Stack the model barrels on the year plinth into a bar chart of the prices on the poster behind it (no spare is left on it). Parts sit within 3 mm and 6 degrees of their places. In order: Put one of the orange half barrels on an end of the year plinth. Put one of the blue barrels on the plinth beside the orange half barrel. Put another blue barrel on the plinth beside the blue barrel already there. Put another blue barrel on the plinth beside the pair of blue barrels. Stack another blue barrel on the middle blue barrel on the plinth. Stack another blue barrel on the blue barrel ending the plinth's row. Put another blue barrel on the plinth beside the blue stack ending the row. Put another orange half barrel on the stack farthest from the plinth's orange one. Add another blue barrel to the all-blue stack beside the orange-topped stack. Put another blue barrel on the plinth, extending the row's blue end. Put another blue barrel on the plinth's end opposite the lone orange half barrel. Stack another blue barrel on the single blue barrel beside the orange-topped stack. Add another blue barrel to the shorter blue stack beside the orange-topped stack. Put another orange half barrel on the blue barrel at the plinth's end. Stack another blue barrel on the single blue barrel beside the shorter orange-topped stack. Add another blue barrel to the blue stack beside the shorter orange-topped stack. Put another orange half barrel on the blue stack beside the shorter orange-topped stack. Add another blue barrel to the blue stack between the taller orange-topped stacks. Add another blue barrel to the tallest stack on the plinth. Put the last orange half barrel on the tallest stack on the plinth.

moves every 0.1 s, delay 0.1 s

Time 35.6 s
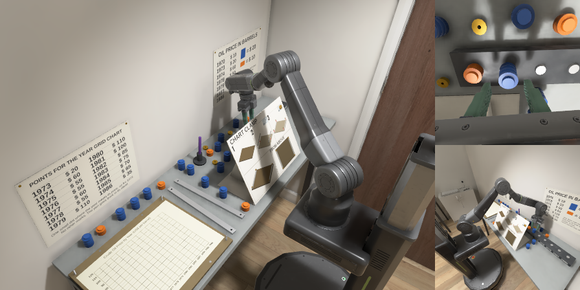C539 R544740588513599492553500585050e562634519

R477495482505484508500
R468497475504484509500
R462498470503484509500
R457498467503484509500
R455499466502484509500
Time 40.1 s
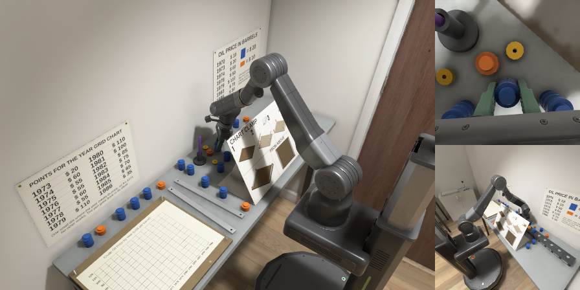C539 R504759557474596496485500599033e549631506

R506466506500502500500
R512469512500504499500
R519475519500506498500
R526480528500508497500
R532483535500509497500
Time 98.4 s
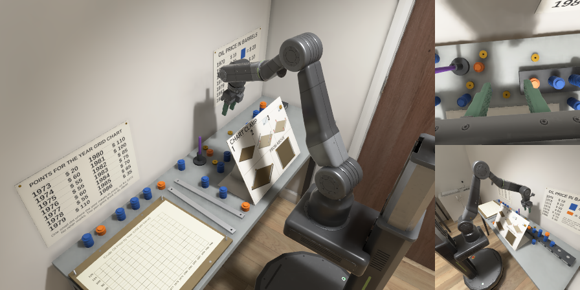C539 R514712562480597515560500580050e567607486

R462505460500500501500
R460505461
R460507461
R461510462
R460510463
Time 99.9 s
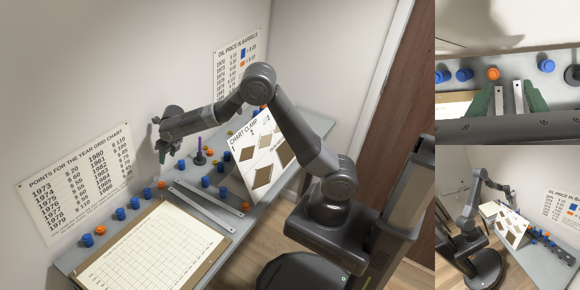C539 R451730499480597515560500580050e533621459

R465523467
R471523472500500501500
R478522478
R487518487
R494513494
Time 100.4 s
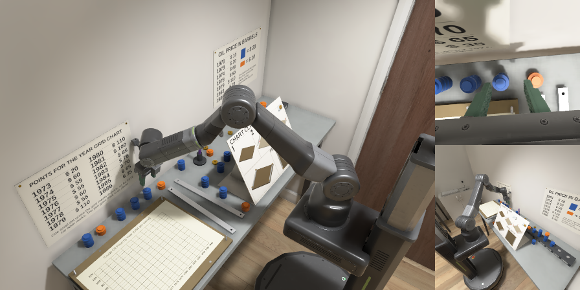C539 R433743482480597515560500580050e519635451

R499506498
hold
hold
hold
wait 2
R502499502
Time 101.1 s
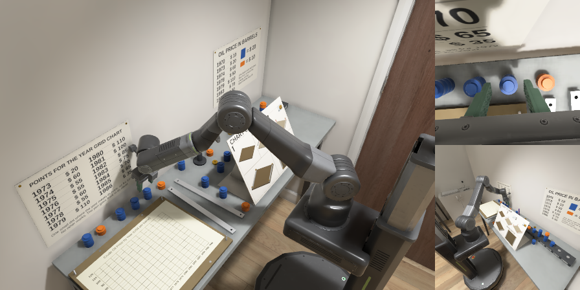C539 R432746480479597515560500580050e517638450

hold
hold
hold
R501508500
R501517500501500500500
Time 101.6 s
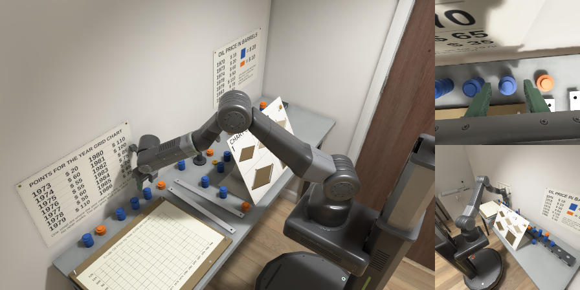C539 R432747481479597515560500580050e517638451

R501523500
R501523499
R502519500
R502513500
R502507500500500501500
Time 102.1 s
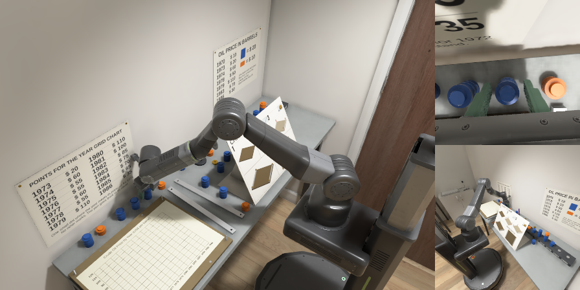C539 R432759480479597516560500580050e513644451

R501503499
hold
hold
R501498500500500500460
R501498500500500500460
R501499500500500500460
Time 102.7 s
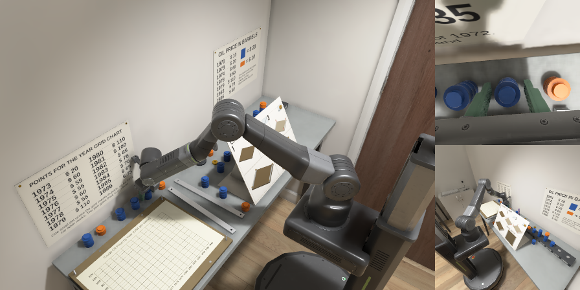C539 R432760480479596516560500580050e513645451

hold
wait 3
R501499500500500500463
hold
hold
hold
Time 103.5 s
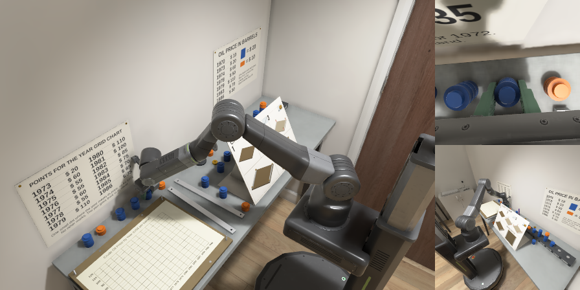C539 R432760480479596516560500580033e513646450

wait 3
R501489500500500501500
R502478501
R505468504
R510464509499499500500
R519462519
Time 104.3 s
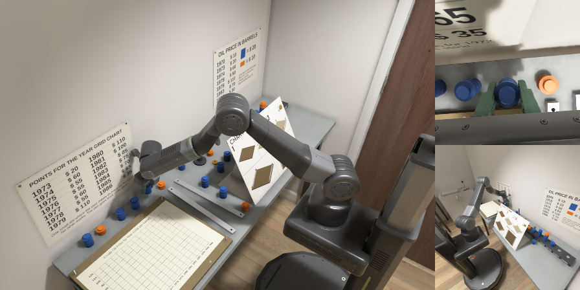C539 R433750481478596516560500580033e516640451

R528465528500499500500
R533470532500498500500
R536474533500498499500
R537476534500498499500
R537476535500498500500
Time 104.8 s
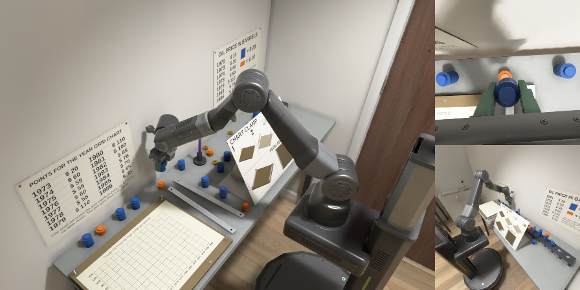C539 R448734497478596514557501582033e529625458

R537477535500498500500
R537479534500498500500
R538481535501498500500
R539481536501498499500
R540482535500498499500
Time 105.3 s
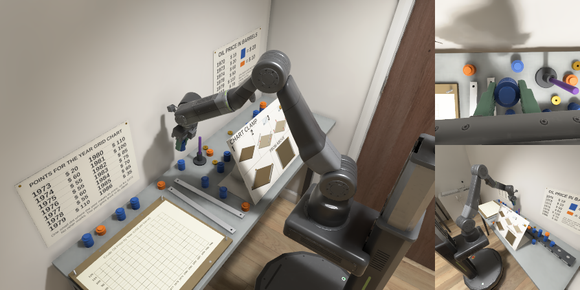C539 R468722517477596514553501585033e544614467

R540485535500498500500
R540487535500498500500
R540489535500497500500
R540490535
R541491536500498499500
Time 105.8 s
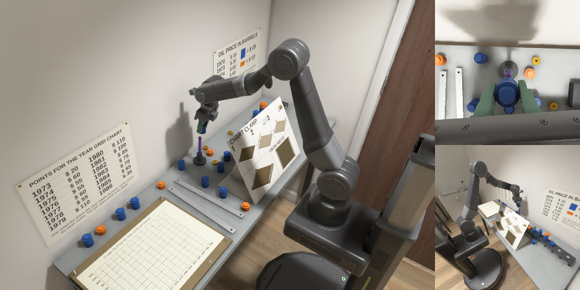C539 R489715537476596512549501587033e557608475

R542492536500498499500
R542491537501498500500
R541492537501497500500
R540494537
R540497537500498499500
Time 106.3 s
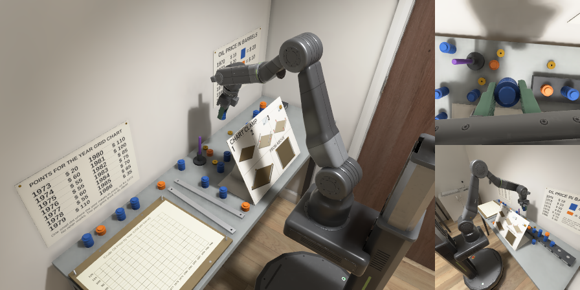C539 R511711558476596511545501589033e567606483

R539498537500497500500
R538500538
R538502539500498500500
R539504539501498499500
R540505537501498499500
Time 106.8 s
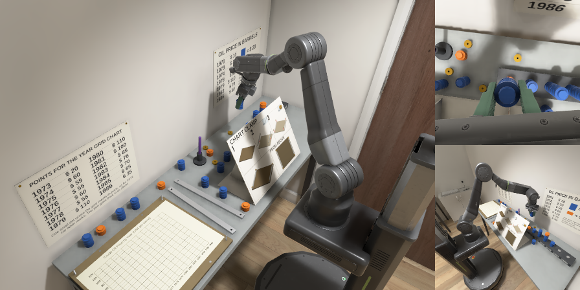C539 R532712580475596510541501591033e574609496

R540505535500498500500
R538506534500498500500
R532508529501498500500
R525510523501498500500
R515509514
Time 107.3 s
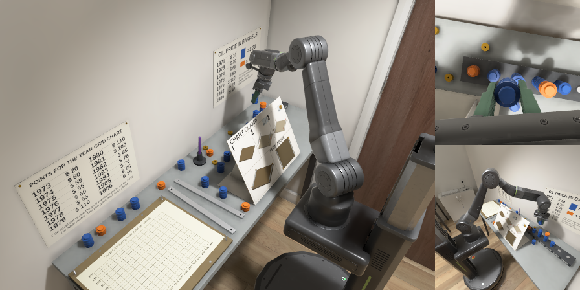C539 R551716599475596509537501593033e580617510

R507508507
R502504501
hold
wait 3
R499500498
R499500497
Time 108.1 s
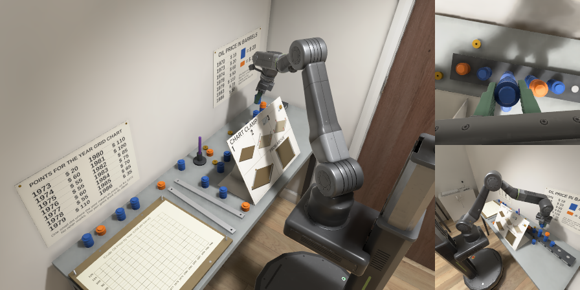C539 R554719602475596509537501593033e581620514

R499499497
hold
hold
hold
R500507498
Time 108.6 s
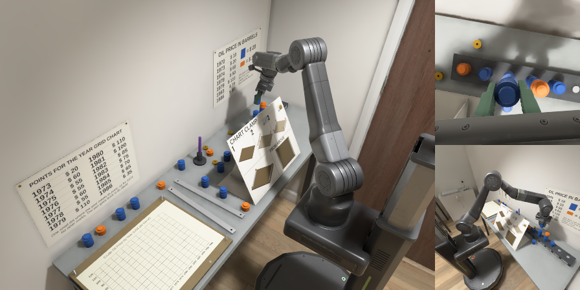C539 R554719602475596509537501593033e581620514

R500515498
R501521499501500499500
R501522500
R500518499
R500512499
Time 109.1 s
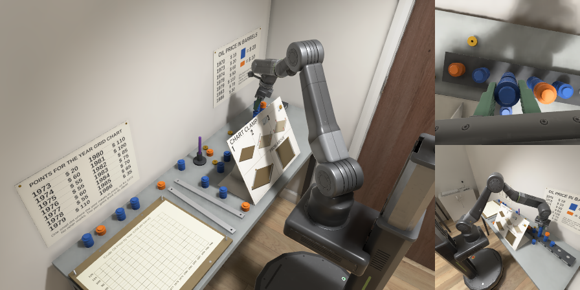C539 R554729602476597510537500593033e580623517

R500507499
R501506499
hold
R500500499
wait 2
R500500499500500500517
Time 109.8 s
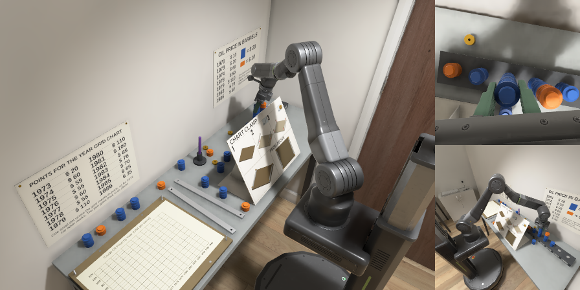C539 R554733602476597510537500593033e579625519

hold
hold
hold
hold
hold
R500492499
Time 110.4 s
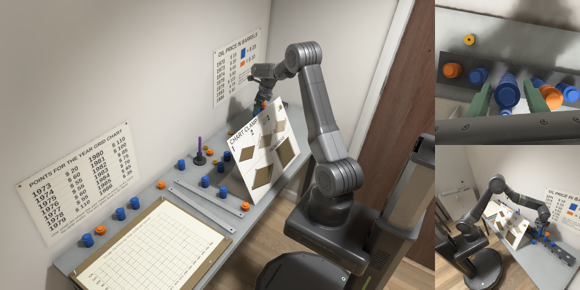C539 R554733602476597510537500593050e579625519

R500483499
R499473497500501500500
R496465494499502500500
R490464487499504500500
R483470479500508499500
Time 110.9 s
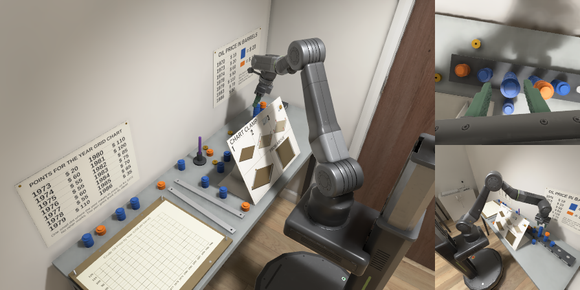C539 R553720600476597510539500592050e580621515

R475478471499511498500
R467484465499514498500
R464490462499515498500
R464494460499515499500
R465497459499515500500
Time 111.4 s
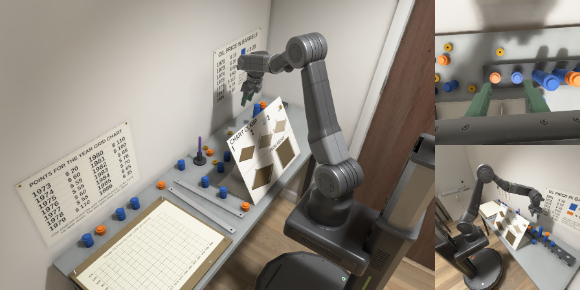C539 R537711583482597514560500580050e575611499

R465497459500515500500
R464500458500515500500
R464504457501514501500
R464506457501514502500
R465506457501514502500
